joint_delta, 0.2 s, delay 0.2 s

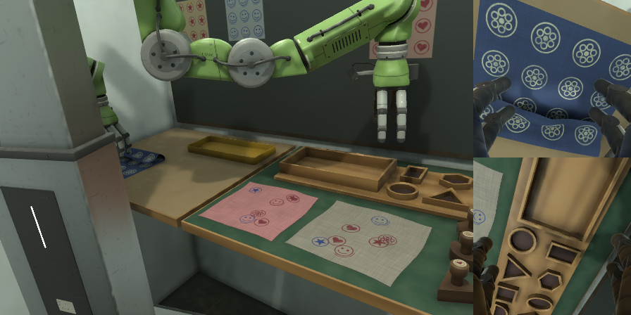R joints 70 1 66 45 121 146 48, 239 -639 148, 0 0 -100, 100 6 0, 126, tips 18 -74 147, 18 74 147, -18 74 147, -18 -74 147. L joints -6 -56 49 114 130 135 46, 258 177 56, 0 0 -100, 1 100 0, 91, tips 19 53 146, 18 -53 147, -18 -52 147, -18 53 147. Torso joints 714. Base. Camera -592 -600 398, 87 35 -35, 34 -94 -10

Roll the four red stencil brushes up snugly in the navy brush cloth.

R500500499500500499501500m500500500r500500500 L531499385618495507905475t500490500i500518500m500519500r500481500 B500500500
